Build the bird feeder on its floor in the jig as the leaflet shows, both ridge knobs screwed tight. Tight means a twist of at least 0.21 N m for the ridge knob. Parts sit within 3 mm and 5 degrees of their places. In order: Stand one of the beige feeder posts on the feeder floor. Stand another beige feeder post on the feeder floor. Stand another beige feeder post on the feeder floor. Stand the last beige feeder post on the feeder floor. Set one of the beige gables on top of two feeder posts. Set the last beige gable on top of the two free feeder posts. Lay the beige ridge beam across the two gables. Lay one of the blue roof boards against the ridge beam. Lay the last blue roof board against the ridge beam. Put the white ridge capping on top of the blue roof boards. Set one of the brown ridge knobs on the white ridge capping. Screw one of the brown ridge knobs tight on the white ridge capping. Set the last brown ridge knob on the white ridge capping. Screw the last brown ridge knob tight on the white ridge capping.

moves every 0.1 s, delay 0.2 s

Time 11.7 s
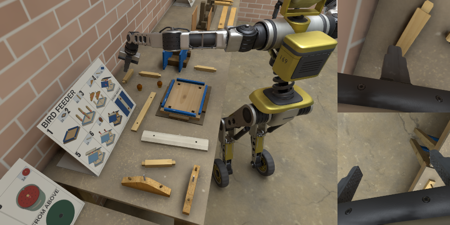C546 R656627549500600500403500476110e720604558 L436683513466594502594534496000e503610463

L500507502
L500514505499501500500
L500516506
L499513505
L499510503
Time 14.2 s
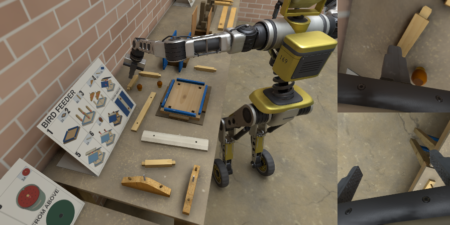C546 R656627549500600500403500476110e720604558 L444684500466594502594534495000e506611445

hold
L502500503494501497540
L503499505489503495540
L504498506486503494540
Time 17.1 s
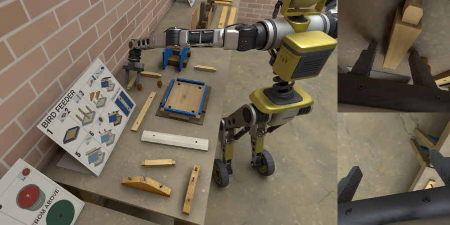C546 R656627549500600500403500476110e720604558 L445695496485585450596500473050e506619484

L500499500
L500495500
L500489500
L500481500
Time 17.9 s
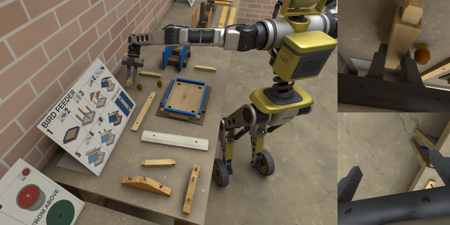C546 R656627549500600500403500476110e720604558 L445687496485585450596500473023e505615480

L500500500
L501498500
L503487498501501498500
L507477495502503496500
L517474489505507491500
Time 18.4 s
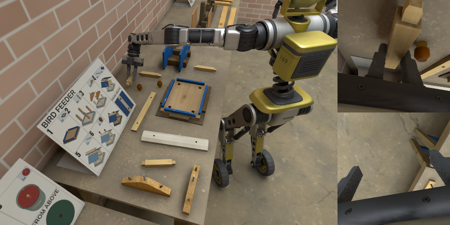C546 R656627549500600500403500476110e720604558 L445687496485585449596500473023e504614479

L527476482507511486500
L533482478509513484500
L536488476510514482500
L536491476509515481500
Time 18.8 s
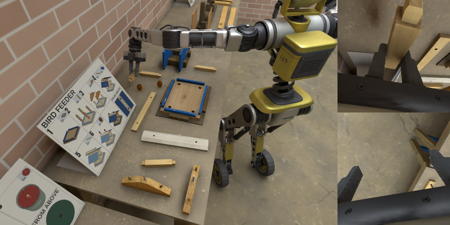C546 R656627549500600500403500476110e720604558 L453676491492590457592490462023e503609462

L535493478509515481500e512514462
L534494479509514481500e513514466
L533496479510514481500e513508470
L533496478510515481500e512500474
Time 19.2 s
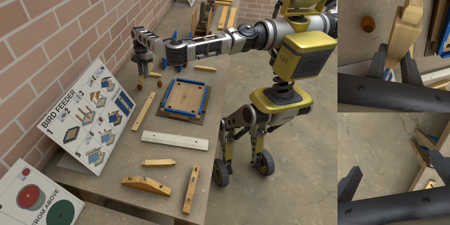C546 R656627549500600500403500476110e720604558 L468671481508595471576475440023e507613440

L532495478510515481500e512495476
L532495478509515481500e512491478
L532496478509515481500e512489480
L532496478510514481500e511489483
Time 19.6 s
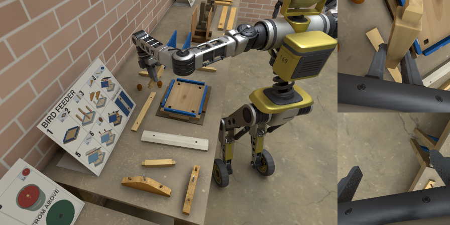C546 R656627549500600500403500476110e720604558 L482669472529594481553468421023e513614427

Re501500500 L533496478510514481500e511486484
L534496477510514481500e511483487
L533495476509514482500e510481489
L534495476509515482500e510483490
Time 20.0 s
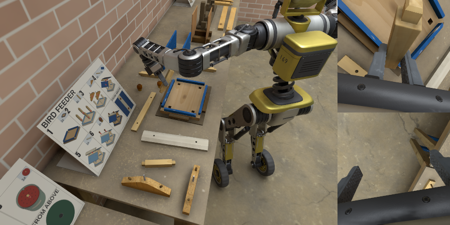C546 R656627549500600500403500476110e720604558 L497668462551585485524470408023e519609419

L535497475510515482500e509480493
L535498473510514482500e507478496
L535499472509514482500e505479499
L533503474508513484500e504486499
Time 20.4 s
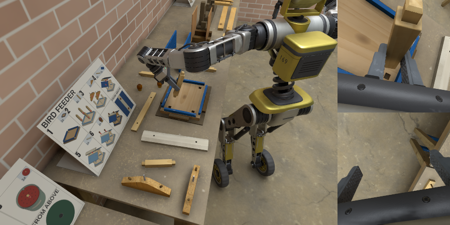C546 R656627549500600500403500476110e720605558 L512666451569570483495482402023e523600415

L528509477507510487500
L519515484504506492500
L511520491502503497500
L504519497
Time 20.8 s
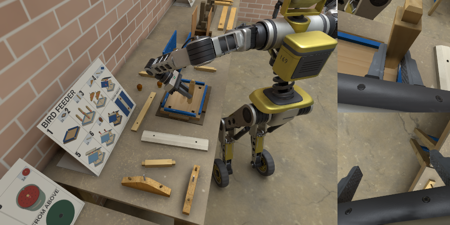C546 R656627549500600500403500476110e720604558 L527668439581555477474498403023e525595413

L500515500
L499509500
hold
L500500500
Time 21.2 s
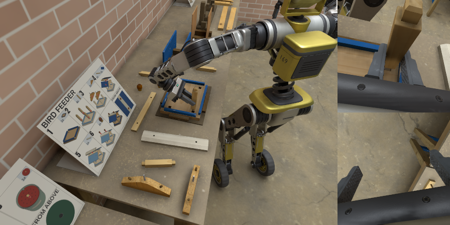C546 R656627549500600500403500476110e720604558 L529675437582553476472500404023e523597415

hold
L500500500
L501502500499500500500
L501504499
L500505499
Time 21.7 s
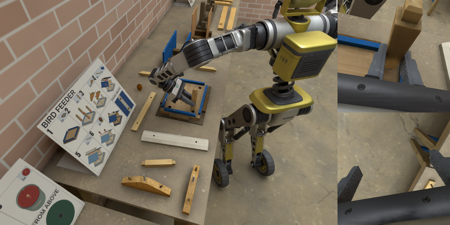C546 R656627549500600500403500476110e720604558 L529676437581553476472500404023e523597415

L500505500
L500505500
L500506500
L500507500
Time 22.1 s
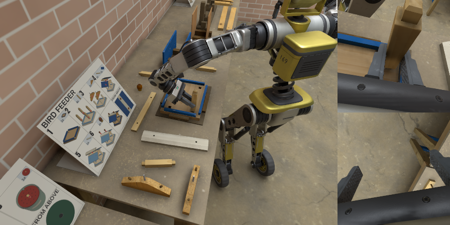C546 R656627549500600500403500476110e720604558 L530678437581553476472499404023e522598416

L500508500
L500506500
L500503500
hold
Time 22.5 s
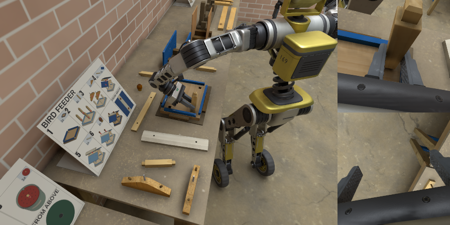C546 R656627549500600500403500476110e720604558 L530681437581553476472499404023e521599417

hold
L500503500500500500525
hold
hold
hold
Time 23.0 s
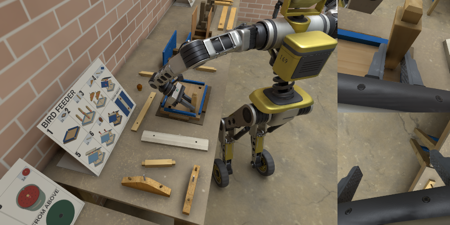C546 R656627549500600500403500476110e720604558 L529682437582552476472500404025e520600418

L499498501
L490493503
L480488506
L472483509499497502500
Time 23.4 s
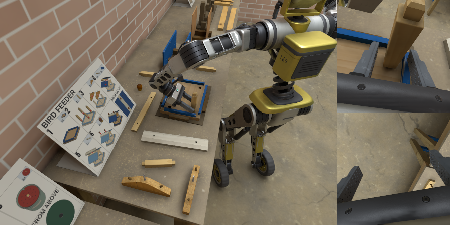C546 R656627549500600500403500476110e720604558 L529682437582552476472500404048e520600418

L467480510497493504500
L464478511494487508500e499500501
L462477511491482511500e501499499
L463476509490479512500e500491502
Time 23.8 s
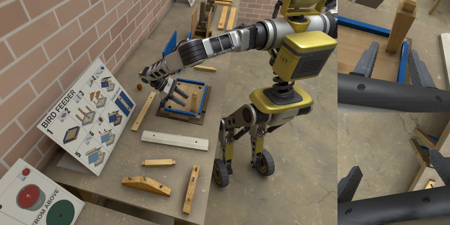C546 R656627549500600500403500476110e720604558 L518675441581555479477497403048e519599420

L464477508490479512500e501485504
L465479507490479513500e500483506
L466479507490478513500e500483506
L466479506490478513500e500487505
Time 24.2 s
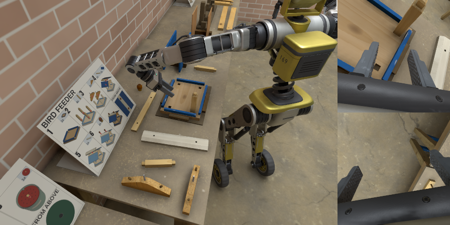C546 R656627549500600500403500476110e720604558 L501665445574567494509481402048e519596421

L465479506490478514500
L464478505490479513500
L464477504491479513500
L464478504491480513500
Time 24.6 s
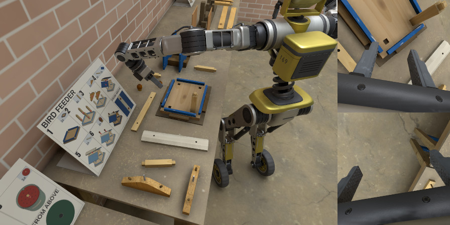C546 R656627549500600500403500476110e720605558 L486655448559581505545472415048e519590423

L465479504492481511500
L468481504493484509500
L474485503495489507500
L486492501497494504500
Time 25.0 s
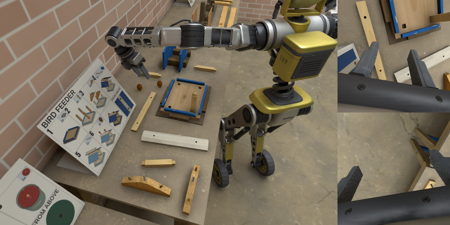C546 R656627549500600500403500476110e720605558 L470645449541591509573473438048e517587427

L496497500
hold
hold
B499500501
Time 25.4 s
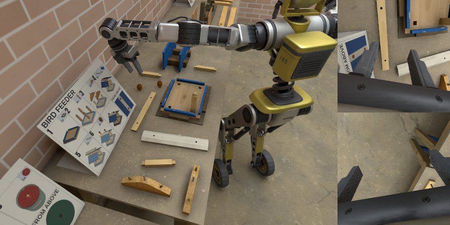C546 R656627549500600500403500476110e720605558 L463641450534594508582475448048e515587431

B499500506
B500500517
B501500529
R499500500 L500501499 B500500540
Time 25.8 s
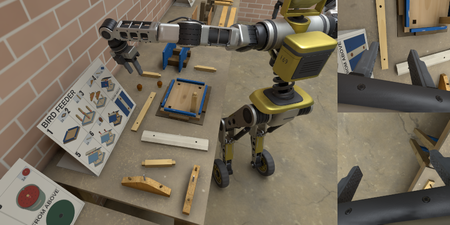C546 R655627549500600500403500474110e719605558 L463640448534594509582475449048e515587430

B500500550
L500500498 B500500558
B500500565
B500500571
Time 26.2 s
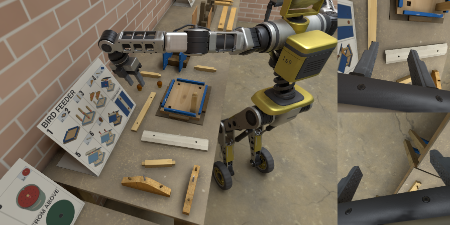C546 R645627551500600500407500464110e707605568 L466641429532594512587475458048e520587416

R499500500 B500500574
B500500576
R500500500 B500500575
B500500573
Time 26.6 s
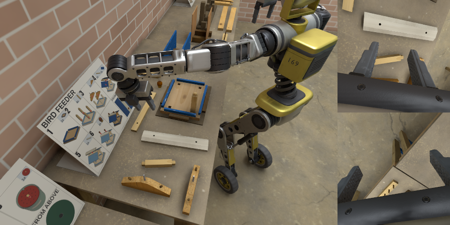C546 R624627551500600500418500442110e684605581 L480641389529594520595475480048e533587393

B500500569
B500500563
B500500555
B500500546
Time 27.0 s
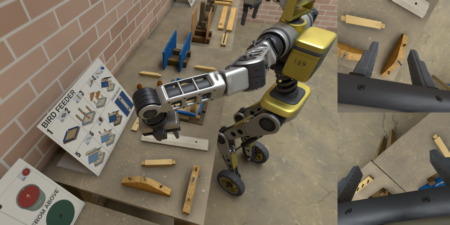C546 R606627547500600500433500426110e657605589 L501641357523594526597475502048e552587372

B500500536
B500500525
R501500501 L499500501 B500500513
B502500509
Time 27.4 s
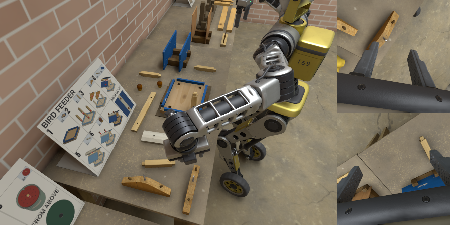C546 R596627543500600500443500418110e639605591 L517641340520594529596475515048e567587361

L499500501 B508500519
L500500500 B516501536
B522501550
R498500499 B524501555
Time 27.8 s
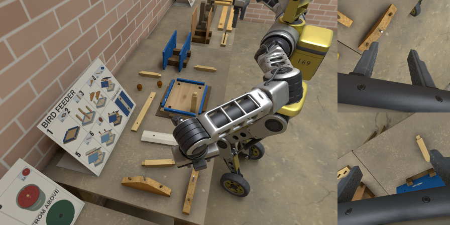C546 R590627542500600500448500415110e632605592 L522641336518594529595475520048e571587359

B522501550
R500500500 B516501537
B507500518
R502500500
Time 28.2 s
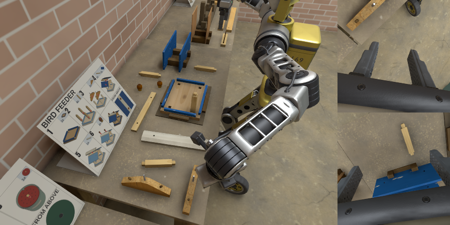C546 R570627539500600500462500408110e603605595 L534641325514594532591475534048e580587355

L500499501
hold
hold
R500500501
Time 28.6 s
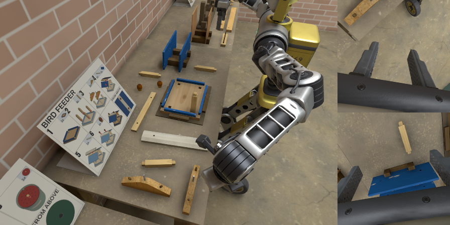C546 R568627538500600500463500407110e598605595 L536640324513594532590475536048e582587355

hold
R500500500
hold
hold
R491505497500500501460e498497499 L495506508498506503504
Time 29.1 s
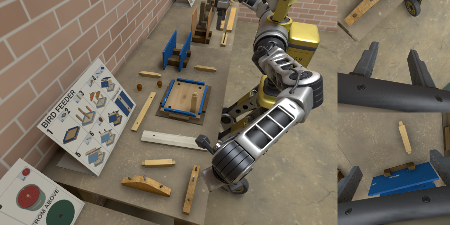C546 R568627538500600500463500407110e598605595 L536641324513594532590475536048e582587355

R480511493501499503460e493495496 L489513516495514505500
R472516490502499505460e490492494 L486517521493520507500
R467518489502498506482e489487492 L484518523493523510500
R461520487502498507500e487485491 L484518523492524511500
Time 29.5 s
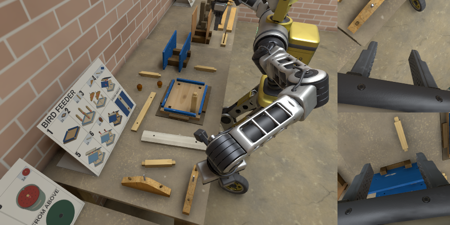C546 R563630536497600501464500407059e597604594 L533645328512596526595481523052e584586355

R457522485502498508500e482489487 L484517522491525511500
R455522485502497509500e478498484 L484517522492526510500
R456522485502497510500 L485516521492526510500
R456523485503497510500 L485515520491525511500
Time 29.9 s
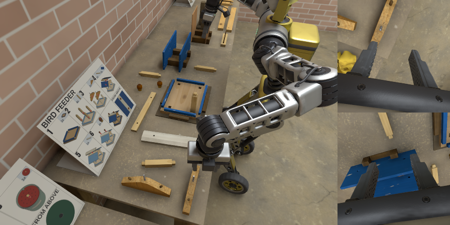C546 R545639530487599504467500406052e590598590 L526652338503599510599498487052e591584355

R455524484503497511500 L484515520491525511500
R456524484503497511500 L484515519492525510500
R456524484502497510500 L484515520492525510500
R456524485502497510500 L484515520492526510500
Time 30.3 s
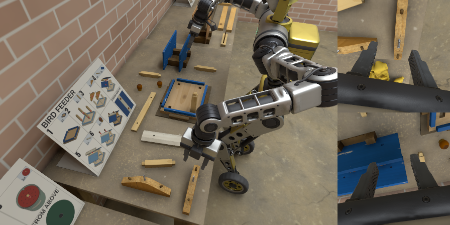C546 R526650524472596508471500404052e580602582 L519659347489599497586508449052e594584355

R456525486503498510500 L484516521492526510500
R457526487503498510500 L483517521491525511500
R459528488502497509500 L482517520491525511500e496509497
R462530492502497508500 L481519520492525510500e491509497
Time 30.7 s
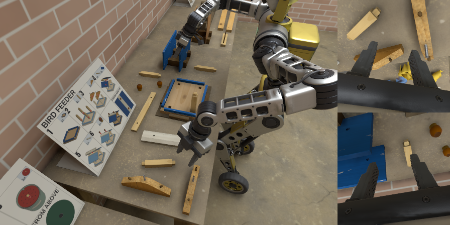C546 R506661517459591511475500403052e571608572 L511666356472596493558511419052e593586355

R465532495501498507500 L480521520492525510500e488509497
R472533499501499505500 L479524516492524510500
R478533503 L479526512493522509500
R482529504 L482526506495514506500
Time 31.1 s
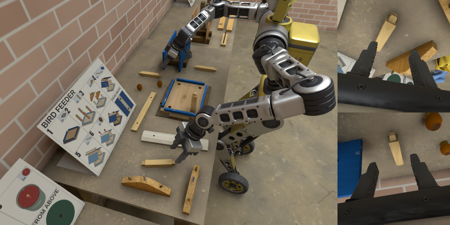C546 R492672514450586511478500402052e566615562 L504674364456590494526506404052e589590353

R486523503 L486523502498506503500
R493513501 L492513500
R498505501
hold
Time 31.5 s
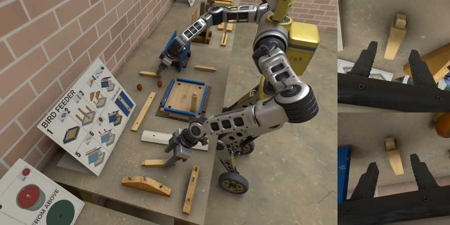C546 R483686516449585512478501402052e564622556 L495686368447585499502500400052e581596353

hold
R495508501 L495508499
R490516502 L490516499
R489518502499500500500 L488519499
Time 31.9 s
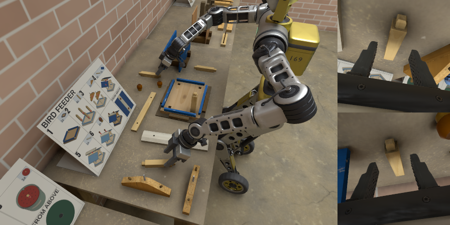C546 R483686516448585512478500402052e564623556 L495686367447585499503500400052e580596353

R490515503 L489515499499500500500
R493512502 L492512499
R495509501 L495509499
R497504501 L497505499
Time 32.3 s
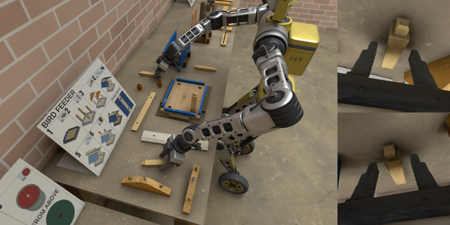C546 R478693517448585511478500402052e563627552 L490693367447585498503500400052e574601353

R499501500
hold
R500500500500500500460 L500499500500500500460
R500500500500500500460 L500499500500500500460
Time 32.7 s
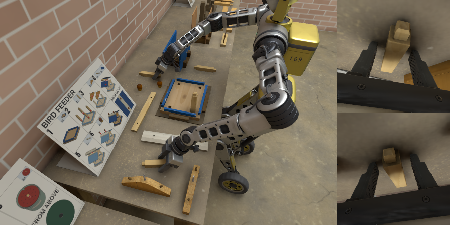C546 R477695517448585511478500402052e563628550 L489696367447585498503499400052e571603354

R500500500500501500465 L500500500500500500460
L500500500500500500477
R500499500
R500495500 L500495500
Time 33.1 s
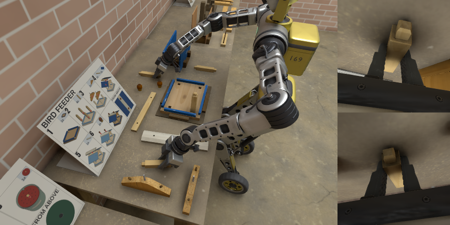C546 R477695517448585512478500403023e563628550 L489695367447585498503500400023e571603354

R500489500 L500489501
R500481500 L501481501
R500477500 L500477501
R500484500 L500485500
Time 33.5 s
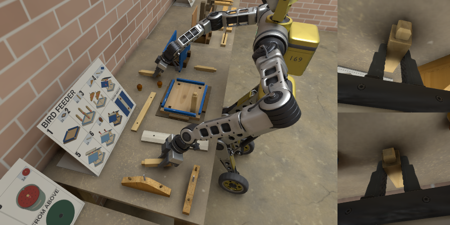C546 R477692517448585512477500403023e563627550 L489692367447585498503500400023e572602354

hold
R500500500
L500500500
R500498500 L500497500
R501489500497502498500 L500486502502498498500
